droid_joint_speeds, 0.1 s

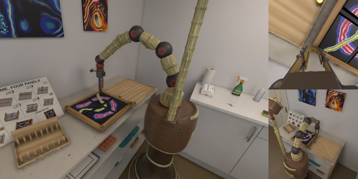R joints -4 33 26 73 0 47 153, 705 50 939, 0 -1 -100, -52 86 -1, 33. Torso joints 269. Base. Camera -106 883 1515, 41 -79 -45, -86 -51 10

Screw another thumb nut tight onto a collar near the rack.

[0.03, -0.29, 0.09, 0.28, 0.00, -0.11, -0.29, 0.72, 0.000, 0.000, 0.000, 0.00]
